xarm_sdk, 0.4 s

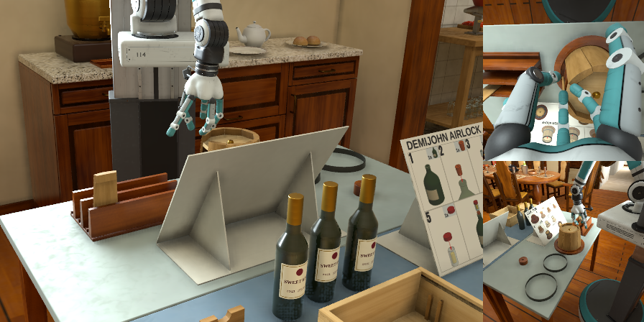R 406 83 188, -7 -11 -99, 56 82 -13, 24, tips 0 -21 147, 93 -30 143, 12 16 146, -12 16 146, -101 -33 139. Base. Camera 1796 -152 624, -91 23 -35, 23 97 4
arm.set_servo_cartesian([405.8, 83.3, 188.4, -172.6, 0.0, 145.7])
arm.set_gripper_position(131)
arm.move_thumb(0.0, -20.8, 146.7)
arm.move_index(93.0, -30.0, 143.1)
arm.move_middle(11.7, 15.8, 146.0)
arm.move_ring(-11.9, 16.3, 145.8)
arm.move_little(-101.3, -33.1, 139.0)
base.move(0.0, 0.0, 0.0)

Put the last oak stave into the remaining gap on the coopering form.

arm.set_servo_cartesian([483.3, -3.1, 190.9, -172.6, -0.1, 133.3])
arm.set_gripper_position(210)
arm.move_thumb(0.0, -27.0, 146.4)
arm.move_index(110.1, -35.7, 131.2)
arm.move_middle(16.0, 21.7, 146.6)
arm.move_ring(-16.1, 22.4, 146.0)
arm.move_little(-112.5, -36.3, 129.8)
